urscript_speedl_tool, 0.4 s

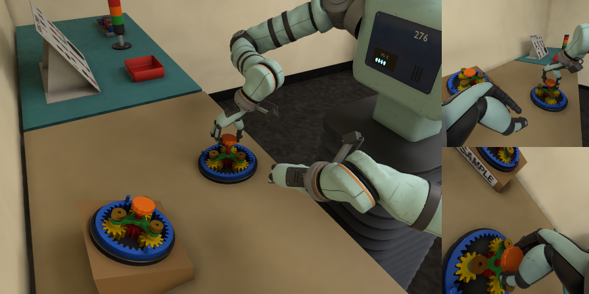R 21 538 756, 5 98 17, -98 8 -17, 28, tips 13 16 105, 18 58 105, 3 56 105. L 130 462 520, 11 73 67, 99 0 -17, 3, tips 12 -28 104, 13 -51 105, 5 -37 62. Base. Camera 620, 0 60 80, 100 0 0

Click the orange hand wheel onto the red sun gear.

speedl(in_tool([0.002, 0.001, 0.020, 0.00, 0.00, 0.00]), a=5) # right
rq_move(213) # right
set_thumb([0.000, -0.007, 0.000]) # right
set_index([0.001, 0.004, 0.001]) # right
set_middle([0.000, 0.002, 0.001]) # right
speedl(in_tool([0.000, 0.000, 0.000, 0.00, 0.00, 0.00]), a=5) # left
rq_move(244) # left
set_thumb([0.000, 0.000, 0.000]) # left
set_index([0.000, 0.000, 0.000]) # left
set_middle([0.000, 0.000, 0.000]) # left
set_base([0.000, 0.000, 0.000])
